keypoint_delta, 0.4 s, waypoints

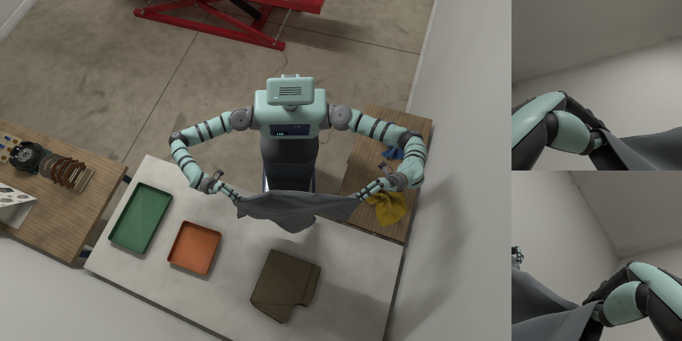R -168 992 278, 82 17 -55, 15 -99 -8, 0, tips 13 34 104, 18 41 105, 3 38 105. L 237 897 247, -85 28 -44, 26 96 12, 0, tips 13 -37 104, 18 -42 105, 3 -36 104. Base. Camera 1580, -9 93 36, 99 10 0

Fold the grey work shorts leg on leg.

R510439492500528516504529514t505534480i497477486m501489492 L529532508498503507497503507t505469480i498522487m502509494 B500500500
